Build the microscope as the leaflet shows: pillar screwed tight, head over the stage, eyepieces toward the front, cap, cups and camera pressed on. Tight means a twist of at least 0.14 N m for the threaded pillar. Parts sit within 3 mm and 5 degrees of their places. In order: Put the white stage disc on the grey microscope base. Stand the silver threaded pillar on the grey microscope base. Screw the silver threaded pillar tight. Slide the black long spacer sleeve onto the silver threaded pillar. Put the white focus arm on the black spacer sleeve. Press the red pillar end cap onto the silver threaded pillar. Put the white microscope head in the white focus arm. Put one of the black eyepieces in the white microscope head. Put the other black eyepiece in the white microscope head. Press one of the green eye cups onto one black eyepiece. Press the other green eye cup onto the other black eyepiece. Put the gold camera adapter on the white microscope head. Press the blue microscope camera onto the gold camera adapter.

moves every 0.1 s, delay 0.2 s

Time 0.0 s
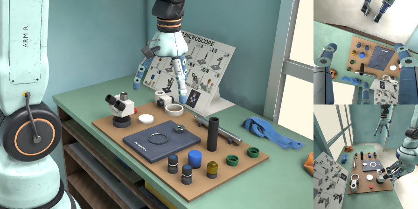C526 R507596468500600500457500590142t500418647i571541647m429541647e443502419

hold
B501502497
B504509489
B508517480
B511524471
B513528465
B514530463
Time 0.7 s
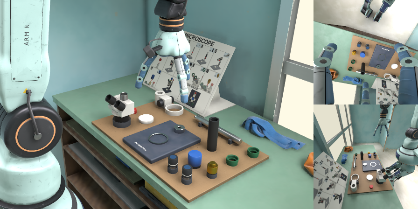C526 R509596471500600500462500592142t500418647i571541647m429541647e443502426

B514528464
B513525469
B510520475
B506512485
hold
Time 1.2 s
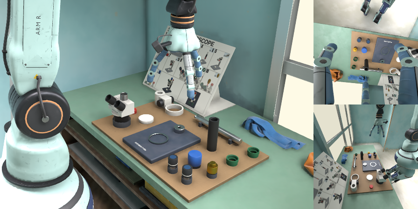C526 R517596478500600500474500596142t500418647i571541647m429541647e444502441

hold
hold
hold
hold
hold
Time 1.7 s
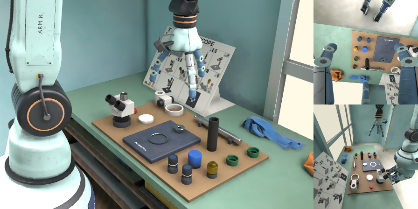C526 R517596478500600500475500597142t500418647i571541647m429541647e445502442

hold
R496508510500494500500t500501500i499499500m501499500
R493518522500488500500t500507502i491495503m509495503
R490527533500482500500t500504500i496498500m504498500
R487531539500479500500t500504499i497499499m503499499
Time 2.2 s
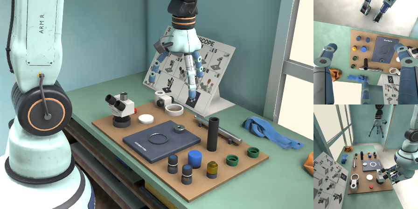C526 R515600483500600500466500594142t500420647i568539648m432539647e447502443

R485533541501477500500t500502499i499500498m501500498
R485533541501477500500t500508500i498499499m502499499
R485533541501477500500t500503500i497498500m503498500
R485533543501477500500t500508500i491495500m509495500
R485533543501477500500t500503501i492495502m508495502
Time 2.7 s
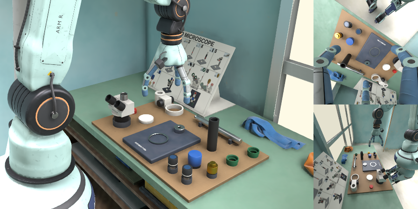C526 R508617504500600499431501572128t500429647i563537647m437537647e458505454

R486534543501477500500t500513502i481489502m519489502
R486534542501477500500t500505499i497498499m503498499
R486534542501477500500t500506498i497498498m503498498
R486532543501477500500t500504498i500500498m500500498
R485533545501477500500t500500501i494497500m506497500
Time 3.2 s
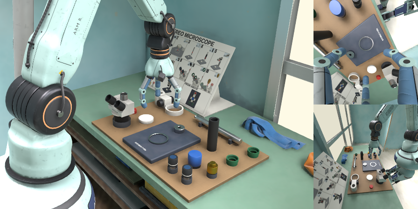C526 R500636528500600499407500536102t500440647i550529647m450529647e467514474

R485533545501477500500t500512500i480488498m521488498
R486533544501477500500t500508500i496497500m504497500
R486533542501477500500t500503500i497498500m503498500
R486532540501478500500t500509499i489494498m510494498
R489525533501483500500t500504500i499500500m500500501
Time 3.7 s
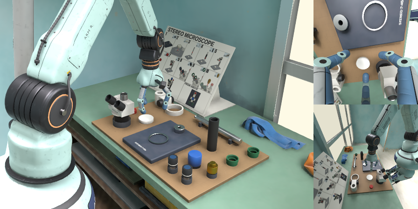C526 R493654551500600499400500494079t500449647i540523646m460523646e470529495

R493517523502488500500t500504500i503502501m497502501
R497508512502493500500
Ri503502500
hold
hold
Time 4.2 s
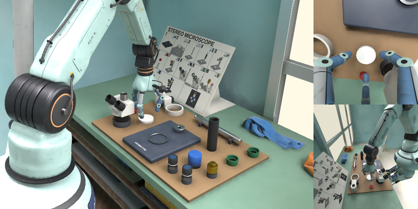C526 R489662562500600500403500474075t500454647i539523647m461523647e470537504

hold
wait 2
R501507497
R502514496
R502516497499500500500
R501514499t500501500m501499500
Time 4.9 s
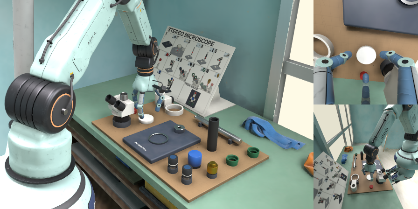C526 R490664561500600500403500475076t500454647i540523647m460523647e470538504

R500510499t500505499i494496499m507496498
R500506499t500505500i496497500m504497500
R500504499t500511500i490494500m509495500
R500503500t500505499i494497499m506496499
Rt500503500i497498500m503498500
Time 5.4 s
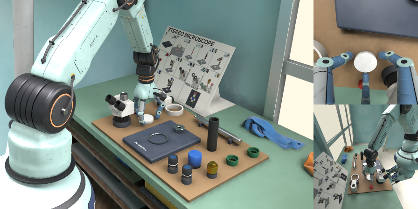C526 R490669560500600500403500475065t500459647i536520646m465520646e471541506

Rt500503500i498499500m503498500
Rt500510498i490494498m511494497
Rt500516495i483490494m519489493
R500499500t500516495i481489493m522487492
R500497499m521487492
R500491499
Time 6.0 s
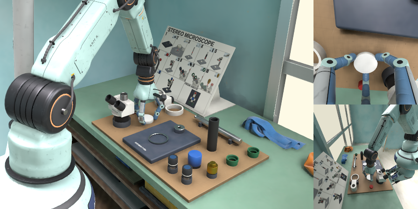C526 R490670560500600500403500475053t500466646i529517646m469518646e471541506

R500487500m519487493
R500485500
R500487500
R500493500
hold
